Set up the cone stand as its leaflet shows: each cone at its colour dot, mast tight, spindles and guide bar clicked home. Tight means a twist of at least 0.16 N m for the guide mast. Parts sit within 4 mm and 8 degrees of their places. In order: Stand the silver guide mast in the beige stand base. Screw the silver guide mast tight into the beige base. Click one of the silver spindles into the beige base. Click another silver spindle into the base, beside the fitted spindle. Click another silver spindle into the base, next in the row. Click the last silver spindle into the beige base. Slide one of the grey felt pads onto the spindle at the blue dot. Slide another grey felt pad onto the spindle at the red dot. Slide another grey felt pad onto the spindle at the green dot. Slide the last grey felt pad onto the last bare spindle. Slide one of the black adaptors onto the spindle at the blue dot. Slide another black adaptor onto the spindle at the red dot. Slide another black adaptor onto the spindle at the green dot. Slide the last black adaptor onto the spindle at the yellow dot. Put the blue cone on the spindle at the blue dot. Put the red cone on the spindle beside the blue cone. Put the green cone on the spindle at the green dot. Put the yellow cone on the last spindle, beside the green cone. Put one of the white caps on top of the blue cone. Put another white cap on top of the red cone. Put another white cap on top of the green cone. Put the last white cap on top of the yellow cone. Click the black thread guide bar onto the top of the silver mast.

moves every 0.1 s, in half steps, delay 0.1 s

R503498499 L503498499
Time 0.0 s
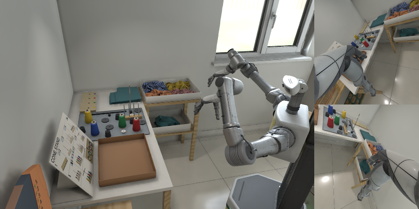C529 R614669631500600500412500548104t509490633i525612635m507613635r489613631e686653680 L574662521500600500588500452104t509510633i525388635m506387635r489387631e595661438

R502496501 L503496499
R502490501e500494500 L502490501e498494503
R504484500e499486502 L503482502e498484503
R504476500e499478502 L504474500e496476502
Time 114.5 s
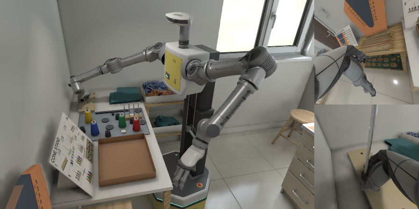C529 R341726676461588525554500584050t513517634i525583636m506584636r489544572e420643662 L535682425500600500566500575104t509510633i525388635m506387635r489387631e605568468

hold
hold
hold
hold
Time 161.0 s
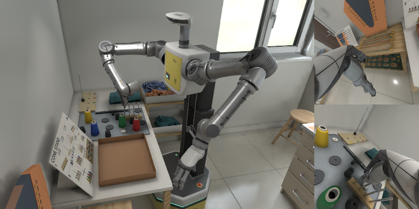C529 R442702612495600508448491585000t517540635i518562636m507547580r489543571e413605634 L535682425500600500566500575104t509510633i525388635m506387635r489387631e605568468

Rt500502499i500497499
R501500503t500506497i501493497m500500498r500500498
Rt501510496i502490496m500500496r500500497
Rt501510496r500500497
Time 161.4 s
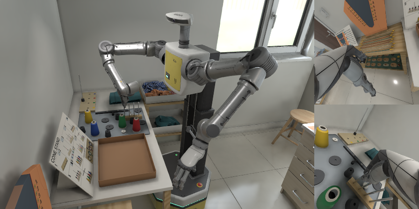C529 R442702612495600508448491585000t517541635i517560636m507547580r489543571e413605634 L535682425500600500566500575104t509510633i525388635m506387635r489387631e605568468

Rt501510497m500500497r500500497
Rt500510497m500500497r500500497
Rt500510497m500500497r500500497
Rt500510497m500500497r500500497
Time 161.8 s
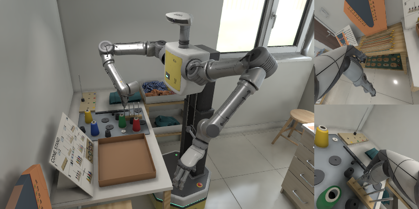C529 R442702612495600508448491585000t517542634i518560635m507547576r489544567e413605634 L535682425500600500566500575104t509510633i525388635m506387635r489387631e605568468

Rt500510497m500500497r500501497
Rt500509497m500500497r500501497
Rt500509497m500500497r500501497
Rt500509497m500500497r500501498
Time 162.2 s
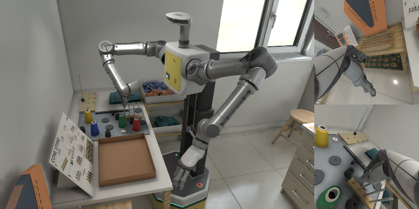C529 R442702612495600508448491585000t517542634i518560635m507548572r489544563e413605634 L535682425500600500566500575104t509510633i525388635m506387635r489387631e605568468

R501488503t500509497m500501497
R501466503t500509497r500502499
R500452504t500509497
R499446506t500509497
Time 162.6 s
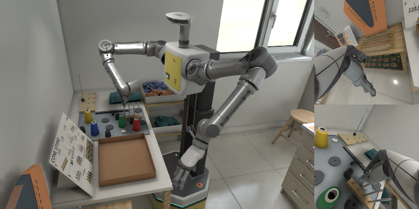C529 R442699612495600508448491585000t517542634i518560635m507549568r489546561e413603635 L535682425500600500566500575104t509510633i525388635m506387635r489387631e605568468

R481458523t500509497
R454478551500498500500t500509497
R437492571t500509497
R431496577500498500500t500509497
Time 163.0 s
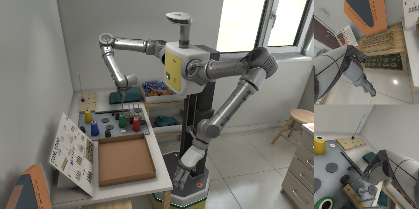C529 R438691615495600507447491584000t517542634i518560635m507549568r489547560e413594645 L535682424500600500566500575104t509510633i525388635m506387635r489387631e605568468

R430496579t500509497
R431494577502498501500t500509497e520466588
R432494575t500509497e524466586
R432494575499498502500t500509497e530472585
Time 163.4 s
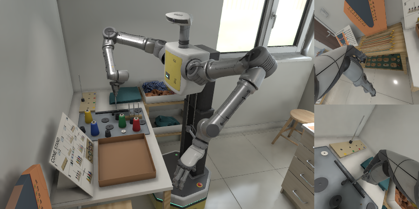C529 R421690634496600507446492584000t517542634i518560635m507549568r489547560e416586668 L535682425500600500566500575104t509510633i525388635m506387635r489387631e605568467

R430496579499498502500t500509497
R430496579t500509497
R429496576502498501500t500509497
R429496576t500509497
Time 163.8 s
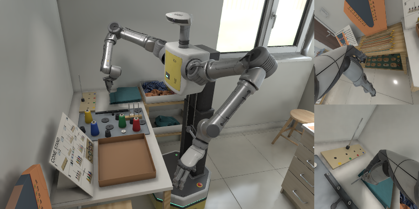C529 R405689650496600507445492583000t517542634i518560635m507549568r489547560e424582686 L535682425500600500566500575104t509510633i525388635m506387635r489387631e605568467

R429496576499498502500t500509497
R431494577t500509497
R431494577501498503500t500509497e524496534
R429496576501496503500t500509497e519498526
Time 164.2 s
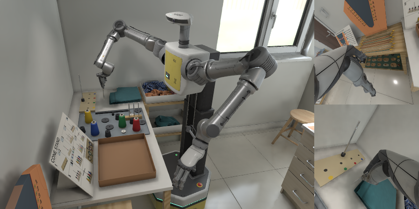C529 R390688667496600507444492582000t517542634i518560635m507549568r489547560e431580699 L535682425500600500566500575104t509510633i525388635m506387635r489387631e605568467

R430496574t500509497e519510531
R431496577t500509497e519518533
R429494576499498502500t500509497
R429494576t500509497
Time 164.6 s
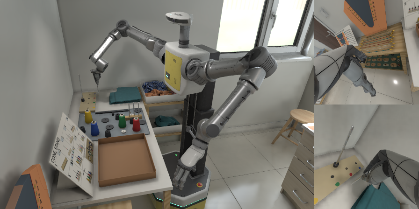C529 R374688684496600507442492581000t517542634i518560635m507549568r489547560e436582706 L535682425500600500566500575104t509510633i525388635m506387635r489387631e604568467

R430494574501498503500t500509497
R430496574501498503500t500509497
R432496571t500509497
R437496567501498503500t500509497
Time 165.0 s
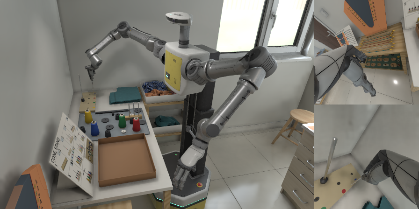C529 R358687700496600507441492580000t517542634i518560635m507549568r489547560e436585708 L535682425500600500566500575104t509510633i525388635m506387635r489387631e605568467

R451502552t500509497
R469514530t500509497
R484516514t500509497
Rt500509497
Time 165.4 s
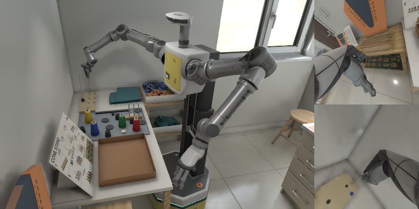C529 R347688712496600507440492580000t517542634i518560635m507549568r489547560e434590706 L534682425500600500566500575104t509510633i525388635m506387635r489387631e605568467

R499500497499498502500t500509497
Rt500509497
Rt500509497
Rr499499500
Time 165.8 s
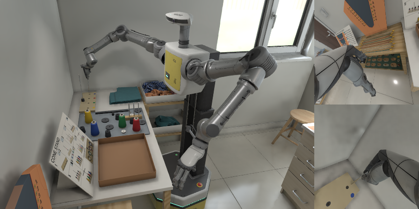C529 R346690712495600507440491579000t517542634i518560635m507549568r489547560e433591706 L535682425500600500566500575104t509510633i525388635m506387635r489387631e605568467

hold
hold
Rr500499500
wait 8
R503496499
hold
